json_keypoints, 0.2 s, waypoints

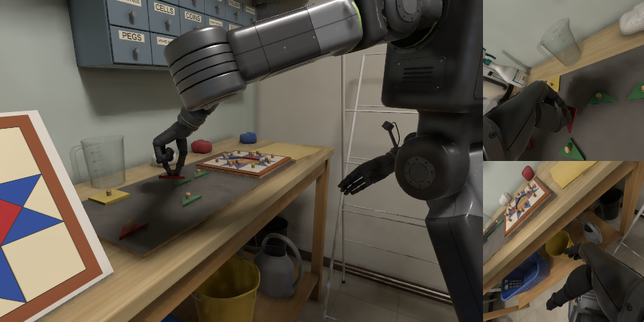R 255 -8 -9, -21 87 -45, 91 0 -42, 96, tips 15 -12 123, 21 106 124, 4 106 125, -13 107 122, -28 104 102. L 374 535 80, 0 1 -100, -52 -86 0, 2, tips 15 -33 124, 16 -57 125, 6 -44 69, -10 -41 61, -21 -40 55. Base. Camera -390 665 305, 88 -39 -26, -41 -91 -1
{"right": {"points": [279.2, -112.4, 44.9, 202.0, -7.7, 15.8, 307.1, -8.2, -33.4], "thumb": [14.9, -12.0, 123.1], "index": [21.1, 105.7, 124.2], "middle": [3.9, 106.2, 125.3], "ring": [-12.6, 106.7, 121.6], "little": [-28.2, 104.4, 102.2]}, "left": {"points": [374.9, 534.4, 200.2, 368.8, 525.9, 80.1, 380.2, 544.7, 80.2], "thumb": [15.1, -33.5, 124.4], "index": [15.9, -56.9, 125.4], "middle": [6.3, -44.1, 68.5], "ring": [-9.7, -41.3, 60.5], "little": [-21.2, -40.1, 55.3]}, "base": [0.0, 0.0, 0.000]}

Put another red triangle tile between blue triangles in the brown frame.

{"right": {"points": [279.2, -112.3, 44.9, 202.0, -7.6, 15.9, 307.0, -8.0, -33.4]}, "left": {"points": [400.3, 469.6, 198.8, 391.9, 463.3, 78.9, 408.2, 475.0, 78.8], "thumb": [15.8, -37.3, 123.7], "index": [16.2, -53.7, 124.3], "middle": [6.3, -43.9, 68.7], "ring": [-9.7, -41.4, 60.2], "little": [-20.9, -40.1, 55.4]}, "base": [0.0, -0.1, 0.000]}
